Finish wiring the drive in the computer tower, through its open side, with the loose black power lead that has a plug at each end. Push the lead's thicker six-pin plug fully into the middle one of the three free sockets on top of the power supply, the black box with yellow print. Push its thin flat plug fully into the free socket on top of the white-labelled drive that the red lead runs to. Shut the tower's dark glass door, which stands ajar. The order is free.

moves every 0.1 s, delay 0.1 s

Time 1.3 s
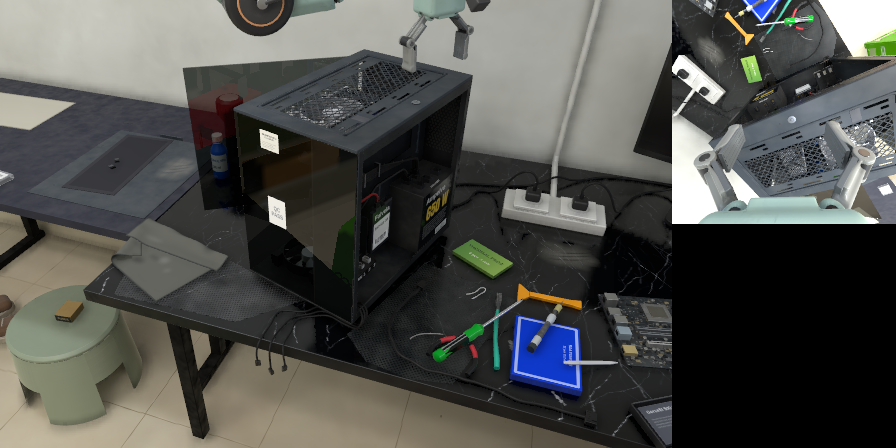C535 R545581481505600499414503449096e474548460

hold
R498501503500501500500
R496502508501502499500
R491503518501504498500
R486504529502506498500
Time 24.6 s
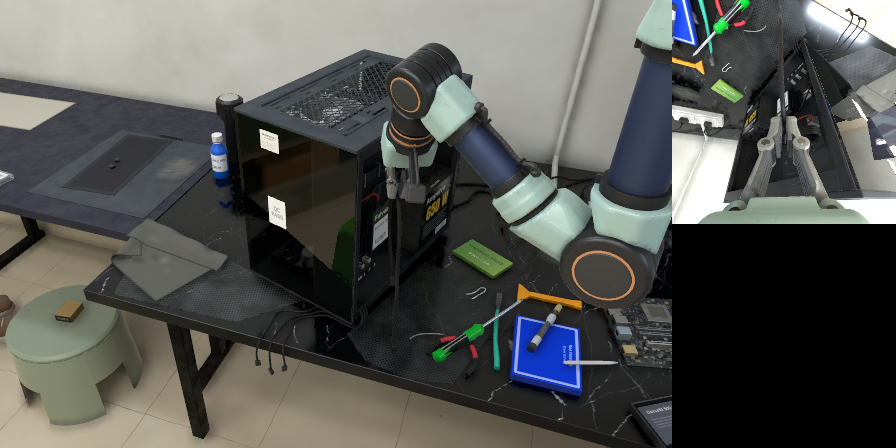C535 R529616440497591541400499493005e585602379

hold
hold
hold
hold
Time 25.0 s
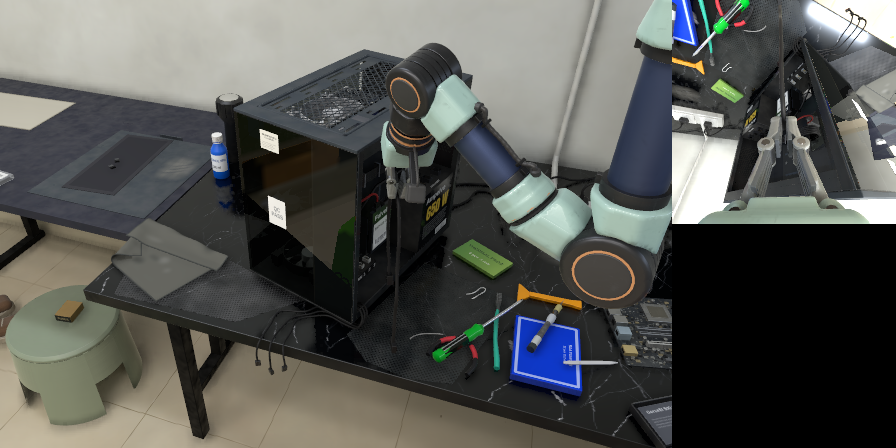C535 R529616440497591541400499493005e585602379

hold
hold
hold
hold
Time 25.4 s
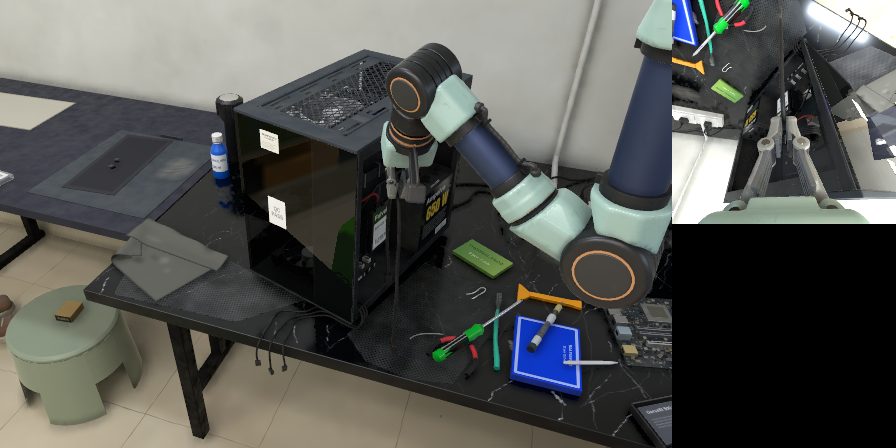C535 R529616440497591541400499493005e585602379

hold
R500502500
R501506501499501500500
R503511501
R504515502499500500500
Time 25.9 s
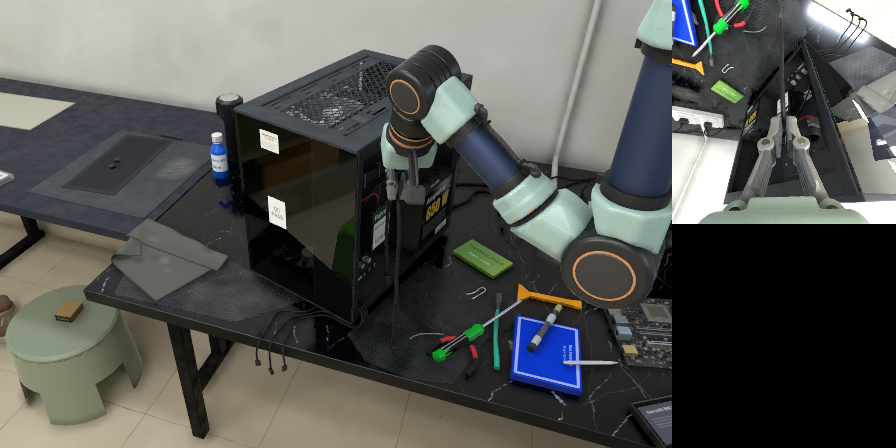C535 R529618440497592540400499493005e585602378

R508518502499498500500
R511519503498497499500
R514518503498497499500
R515517503499496500500
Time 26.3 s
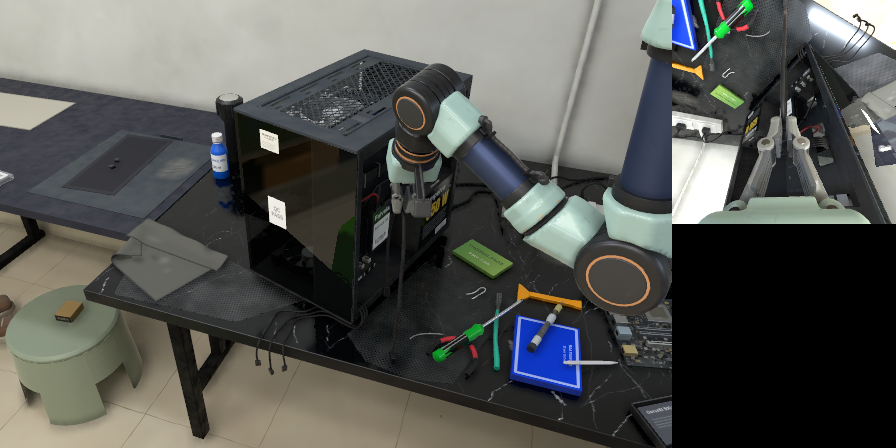C535 R532625441497593538400500491005e589601375

R517516502500495500500
R518516501500494500500
R519517501499493500500
R519518503499493500500
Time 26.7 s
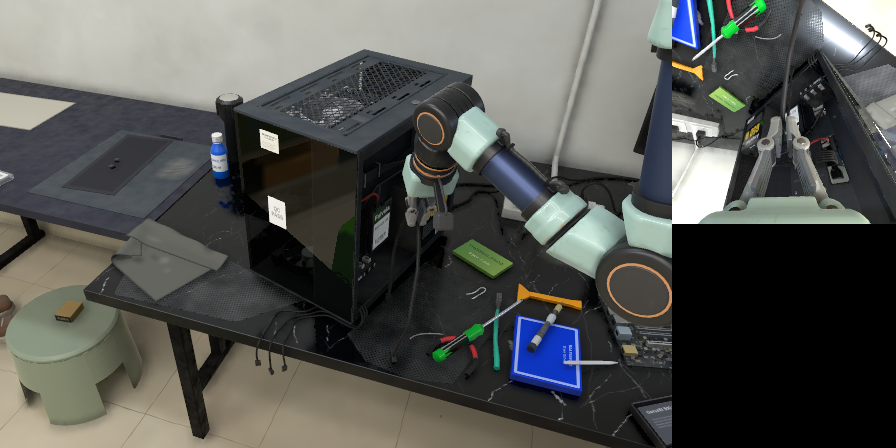C535 R539632442494593536401500484005e593600369

R519518508500493500500
R520520512500492500500
R521523517500491499500
R521525520500491499500
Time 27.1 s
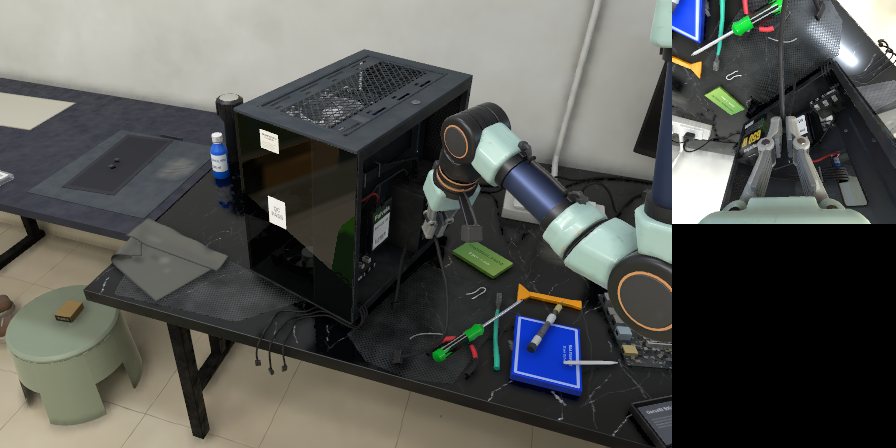C535 R547641445490594534404499473005e593599362

R521525522500491499500
R521526523500491499500
R520527522500492499500
R519528520500493499500
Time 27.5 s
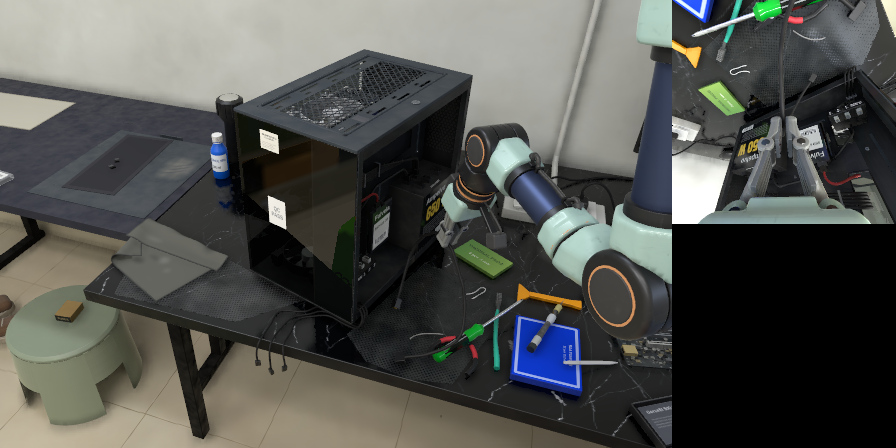C535 R556652454486594531409500460005e586600363

R518530519500493500500
R516530519500494500500
R515531519500494499500
R515530519500494499500
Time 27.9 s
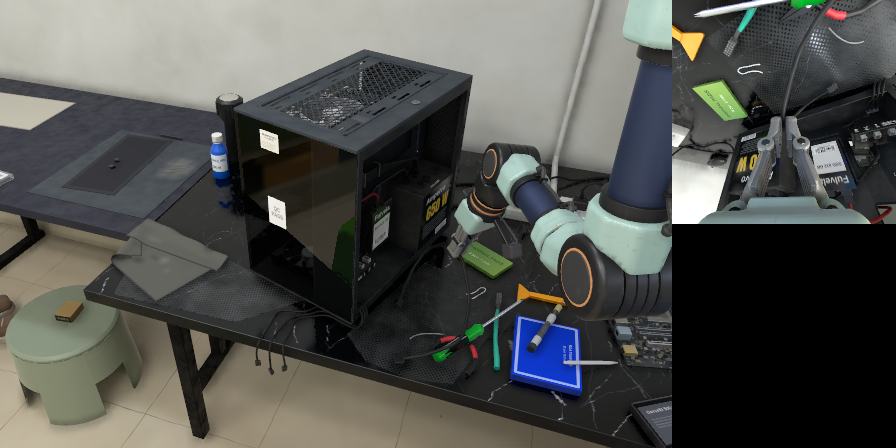C535 R564665463482594529413499450005e582601370

R516530518500494499500
R515528518500494499500
R514527518501495499500
R513524518501496500500
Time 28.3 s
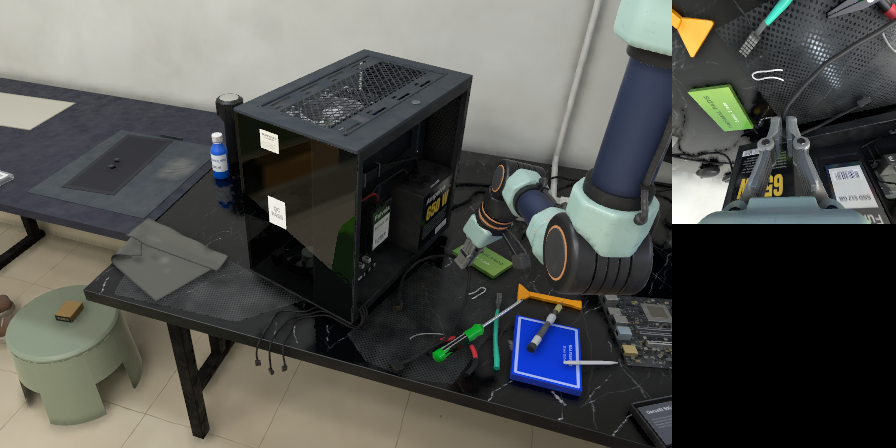C535 R570678470480594527418499443005e580602381

R511521514500496500500
R509519512500497499500
R506516508
R504512505
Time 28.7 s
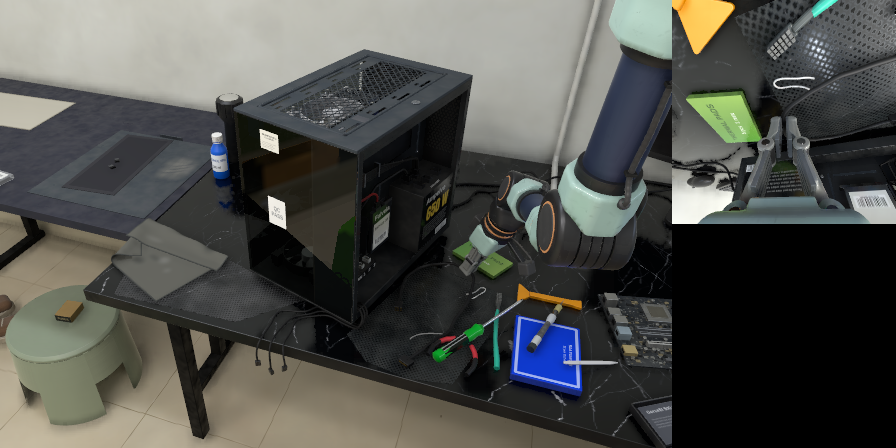C535 R575688477478594527422500438005e581601392

R502507502
R502504502500499500500
R501502501
R500501501500500500500
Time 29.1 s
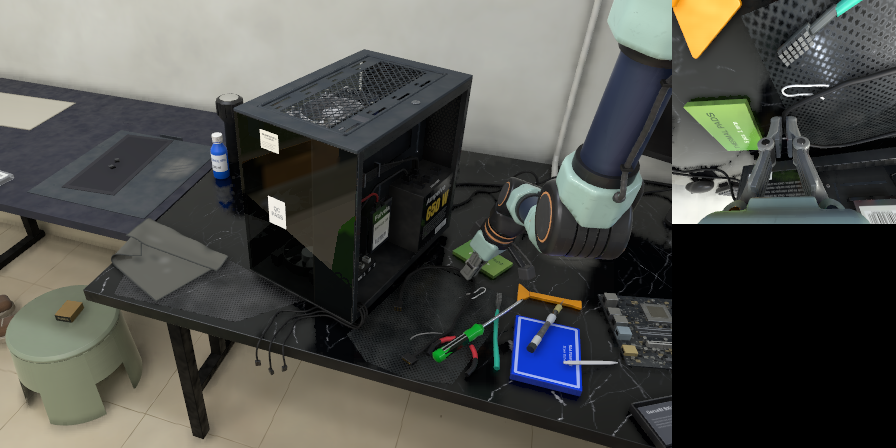C535 R576692478479594527422500437005e582601396

hold
R500500499
R501500499500500500514
R500500500500500500503
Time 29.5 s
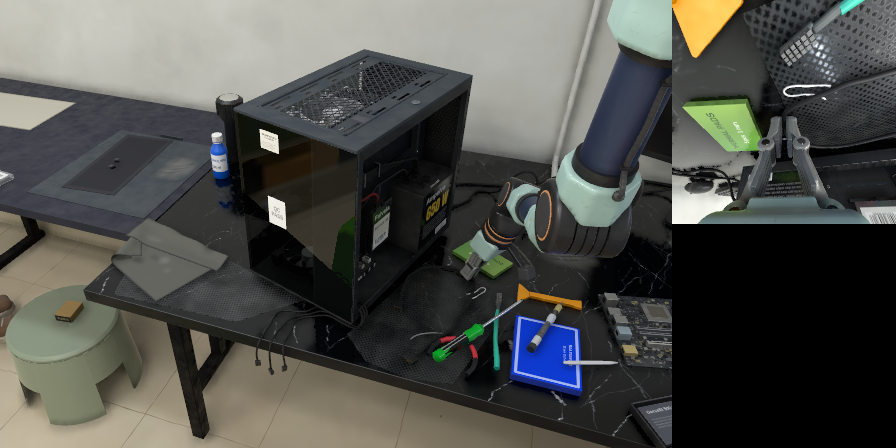C535 R576692479479594527422500437005e582601396

R500500500500500500511
R500500500
hold
hold
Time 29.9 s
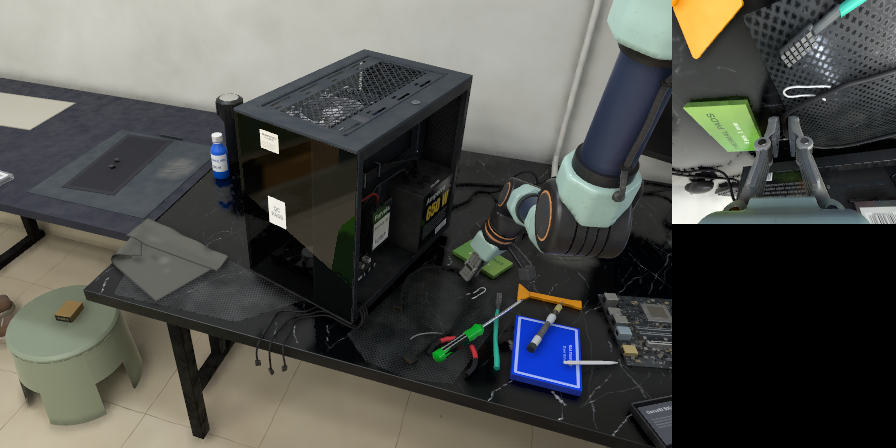C535 R577692478479594527422500437016e582601396

R500499500500500500506
R501495499
R502490497
R503485494500499500500
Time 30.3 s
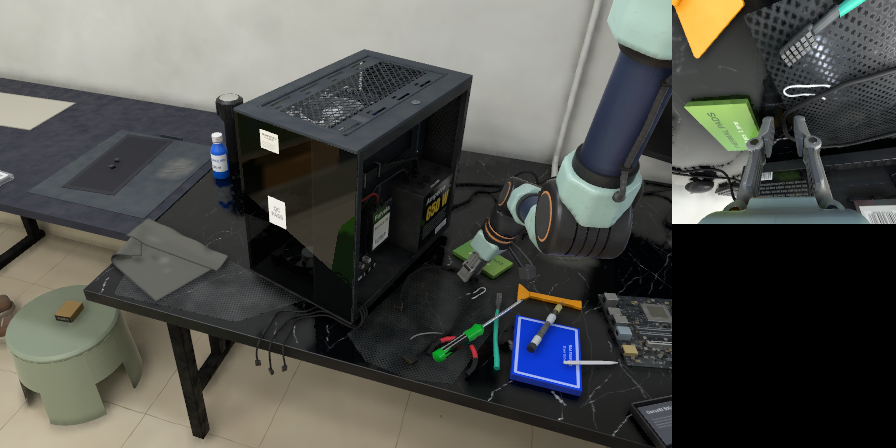C535 R577691478479594527422500437026e582601396

R502482493500497500500
R499483491500493500500
R495486490500489501500
R491491489500485501500
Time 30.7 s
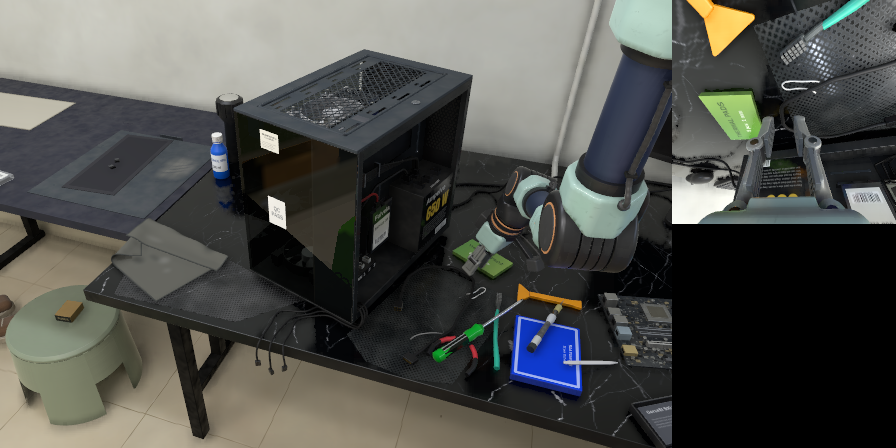C535 R577684475478594526425500434026e581602390

R489495489500483501500
R488496488500482501500
R488496488501481500500
R488497489501481500500
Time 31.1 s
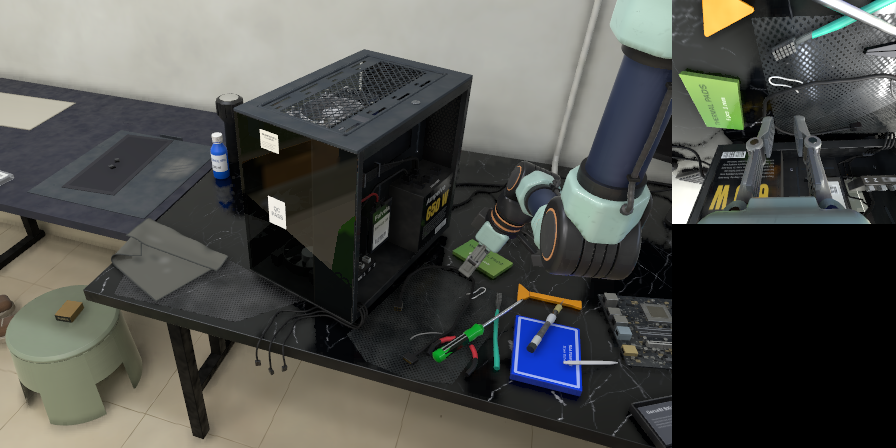C535 R573681470471594520443500418026e581602387

R488497488500482501500
R488496488500482501500
R488496488500481501504
R488497489500482501500
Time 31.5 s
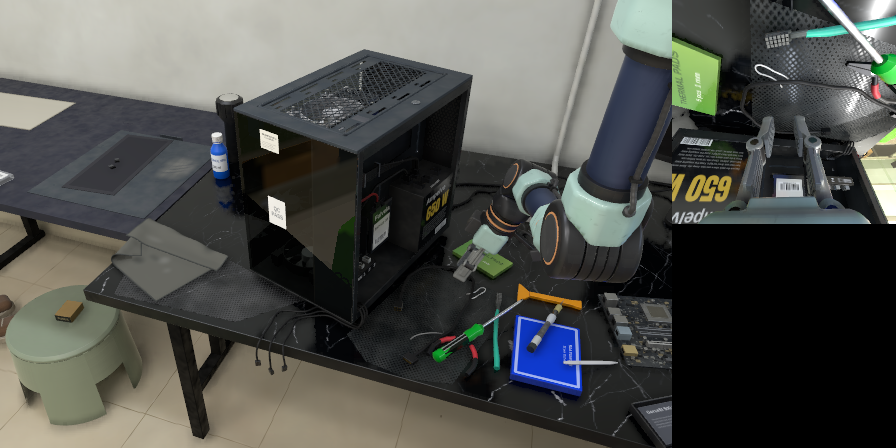C535 R568679465466593512468501405026e581602386

R488497489500482501508
R488497488500482501500
R487498489500482500500
R486499491500482500500
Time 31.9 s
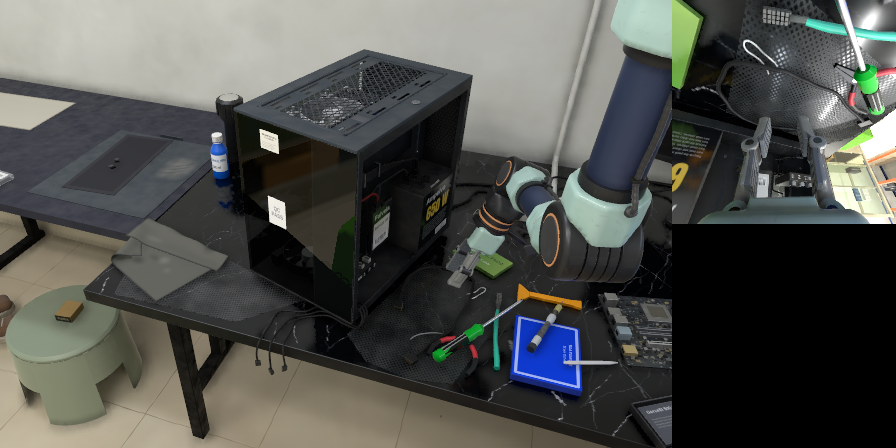C535 R563678460463593503494501400034e581602385

R486499492500481501500
R486499492500481501500
R485500493501482501505
R484500493501482501500
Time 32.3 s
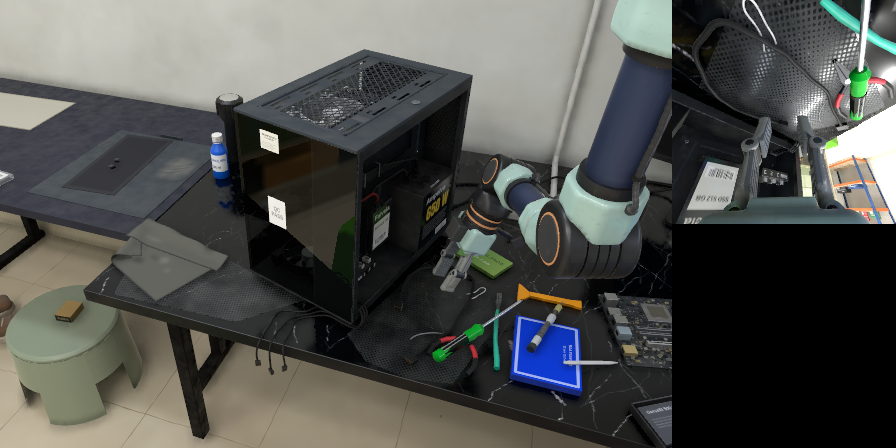C535 R557678456464593493522502402034e580602387

R485500493500482501500
R486500493500482501497
R486499493500482500500
R486499494500482500500
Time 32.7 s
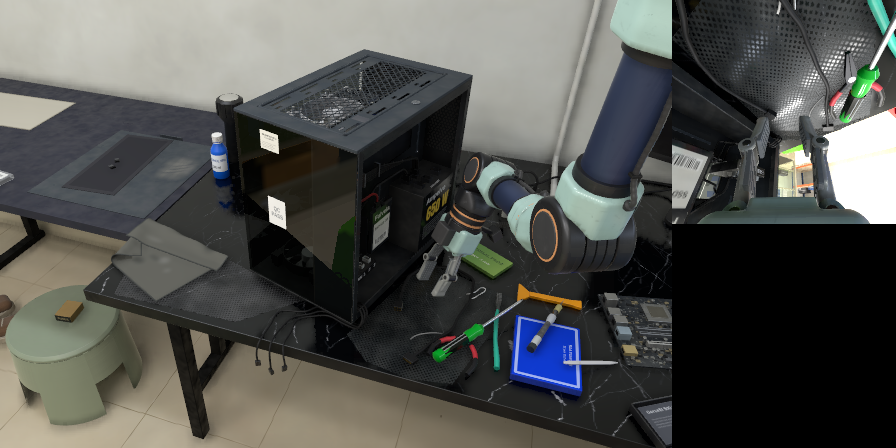C535 R550678453466593485548503412038e579602390

R485500495500482501500
R486501498500482501500
R487502502501482501500
R488503506501482501500
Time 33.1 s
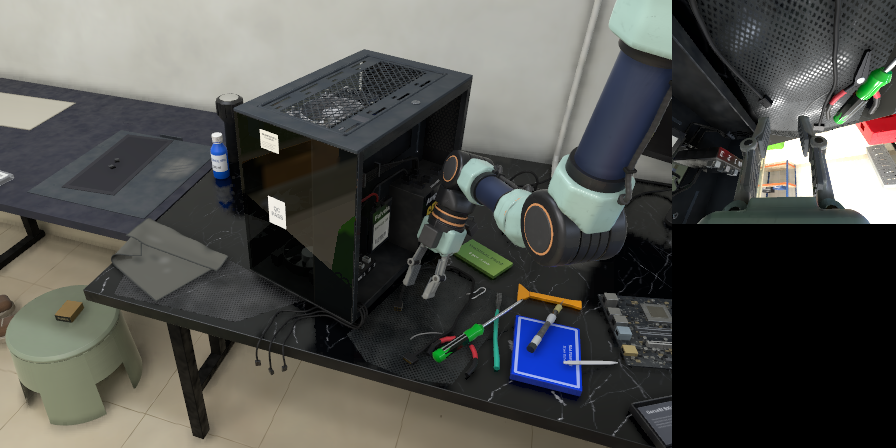C535 R544678451471593476570503428036e578601394

R489503508500483500500
R490502510500484500500
R491502509500486501500
R494502506501490501500
